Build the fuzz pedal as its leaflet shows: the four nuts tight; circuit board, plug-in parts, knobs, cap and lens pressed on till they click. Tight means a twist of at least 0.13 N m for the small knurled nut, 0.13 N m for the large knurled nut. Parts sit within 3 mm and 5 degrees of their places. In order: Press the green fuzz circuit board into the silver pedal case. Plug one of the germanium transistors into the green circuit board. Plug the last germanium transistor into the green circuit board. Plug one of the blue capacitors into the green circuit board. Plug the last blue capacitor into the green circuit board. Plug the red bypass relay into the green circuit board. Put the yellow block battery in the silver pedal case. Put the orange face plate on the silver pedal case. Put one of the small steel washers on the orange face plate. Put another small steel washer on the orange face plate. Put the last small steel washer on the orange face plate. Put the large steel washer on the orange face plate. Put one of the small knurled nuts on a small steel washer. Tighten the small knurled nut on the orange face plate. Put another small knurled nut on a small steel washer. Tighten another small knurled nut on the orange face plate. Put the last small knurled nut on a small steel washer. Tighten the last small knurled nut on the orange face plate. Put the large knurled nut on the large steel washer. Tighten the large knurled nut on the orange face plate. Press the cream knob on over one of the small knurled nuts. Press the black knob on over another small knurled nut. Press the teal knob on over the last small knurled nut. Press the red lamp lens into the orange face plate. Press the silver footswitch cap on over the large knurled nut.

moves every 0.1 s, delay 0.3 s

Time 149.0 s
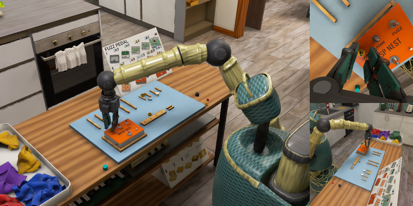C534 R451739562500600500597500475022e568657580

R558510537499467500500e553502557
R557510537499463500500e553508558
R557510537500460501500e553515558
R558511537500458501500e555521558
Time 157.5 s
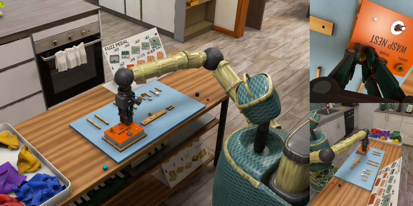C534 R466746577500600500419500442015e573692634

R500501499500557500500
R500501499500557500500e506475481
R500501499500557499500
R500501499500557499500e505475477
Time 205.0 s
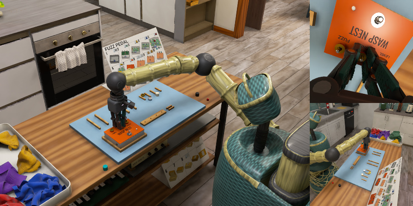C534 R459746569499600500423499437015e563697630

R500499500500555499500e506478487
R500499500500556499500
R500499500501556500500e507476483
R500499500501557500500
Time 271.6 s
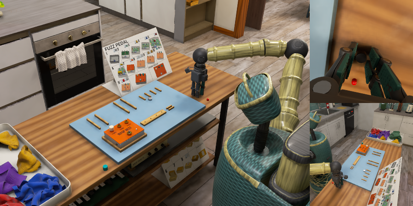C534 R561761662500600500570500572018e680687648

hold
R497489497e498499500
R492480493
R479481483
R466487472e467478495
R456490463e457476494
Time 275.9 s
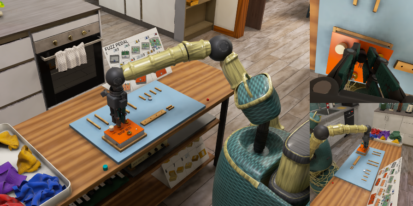C534 R458741569500600500570500572018e573663601

hold
hold
R500503500
R500502500500500499515
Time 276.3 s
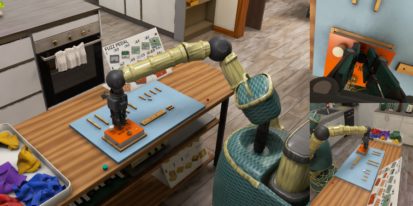C534 R459743569500600500570500571018e572664602

R500502500500500499510
hold
hold
R500497499
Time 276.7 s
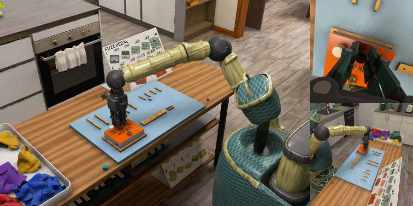C534 R458744569500600500570500571030e572664602

R500488499
R500480499
R501484499e502501506
Re499509515
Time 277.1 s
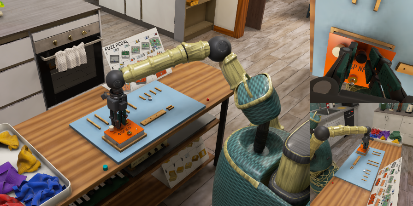C534 R458743569501600500570500571028e572664602

R499501502500500500500e497513518
R499499498500500500508e496513515
R497491485e494505501
R494487471e490498485
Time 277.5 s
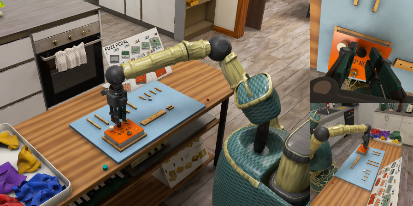C534 R459738569500600500570500572028e572666606

R490494454e484496473
R488505444e478499468
R487511440e476501465
R487510439e477502464
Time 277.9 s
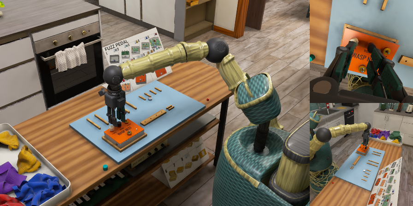C534 R456734557500600500570500572036e568667601

R488509442e478504465
R488511446e479505467
R490516455e479510476
R492520464e478519492
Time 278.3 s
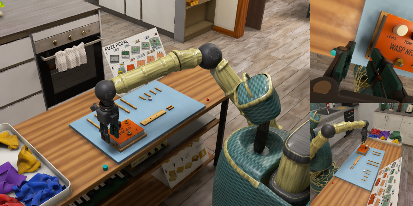C534 R451739532501600500570499572036e558668585

R495523478e480524506
R497523488e484523512
R500519494e490515509
R500515498e495507505
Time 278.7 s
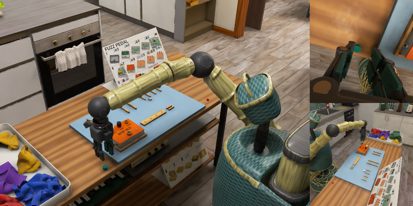C534 R447747516501600500570499571036e548675580

R500507500e498503502
R500502500
hold
hold
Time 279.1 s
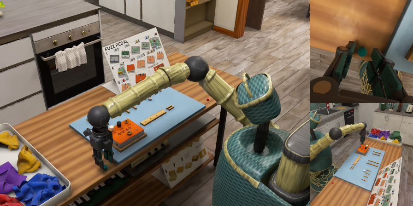C534 R447753514500600500570500572036e545679582

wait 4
R500500501
hold
hold
hold
R502509500500500500493
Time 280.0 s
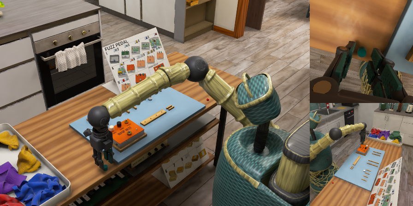C534 R447753515500600500570500572036e545679582

R503518501
R502519501
R501513500e497505503
R501507499
hold
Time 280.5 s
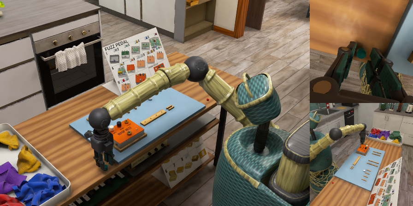C534 R448758515500600500570500572029e545680583

hold
R500499500500500500471
hold
hold
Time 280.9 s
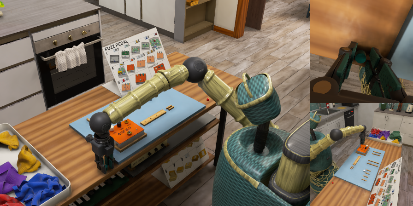C534 R448761515500600500570500571029e544681583

hold
hold
hold
R501487500
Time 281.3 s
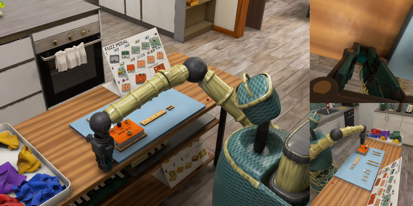C534 R448761515500600500570500571018e544681583

R501472502
R503459511e512488505
R506456522e516487513
R510462541e523488526
R514472556e527491536
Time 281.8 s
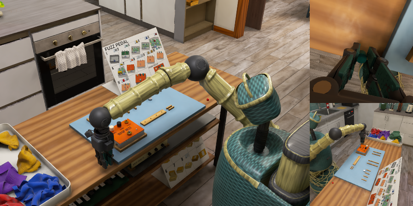C534 R449751516500600500570500572018e548677584

R516483566e530495542
R517490567e530497542
R518492566e530499540
R517492565e529501537
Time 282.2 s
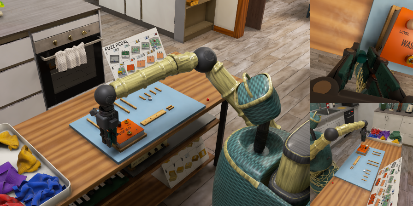C534 R454738539500600499570501571018e559673598

R515493558e526503532
R512495550e522503526
R510500541e517503521
R508505531e513504517
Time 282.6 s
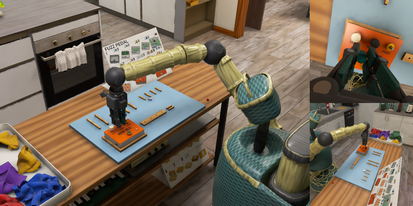C534 R461735566500600499570501572018e571674615

R504510517e506505511
R501512507
R500508502
hold
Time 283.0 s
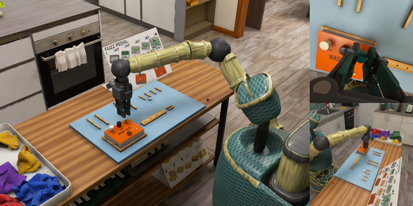C534 R464736580500600499570500572018e576676622

hold
hold
hold
hold
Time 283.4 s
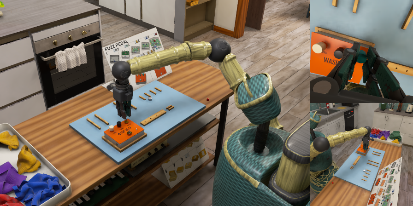C534 R464738580500600500570500571018e576676623

R503500496
R505500492
R506500492
R504500494
R502503498
R501505499
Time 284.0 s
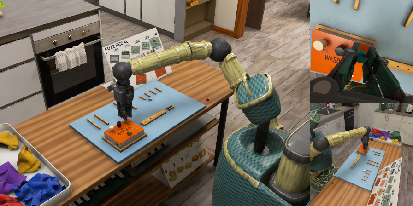C534 R466738578500600500570500572018e577675622

R500508500
R500509500e499505504
R500510500e499506504
R500510500e499504503
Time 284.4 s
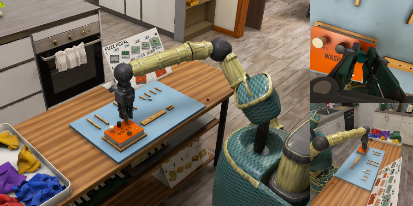C534 R466740577500600500570500571018e578675622

hold
R500504500
hold
hold
